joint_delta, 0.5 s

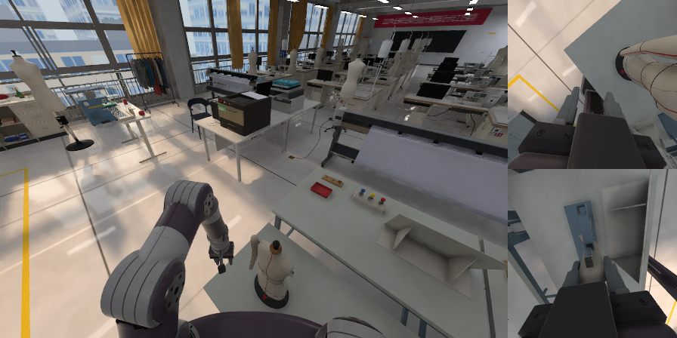R joints 108 69 23 50 0 38 24, -93 -665 311, 0 1 -100, -74 67 0, 42. L joints -9 25 44 101 1 10 10, 364 139 396, 0 0 -100, 4 -100 0, 47. Torso joints 987. Base. Camera 26 -1 1176, 79 2 -61, 3 -100 0

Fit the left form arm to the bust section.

R500481506515500499500489 L500500500500501500499500 B500500500
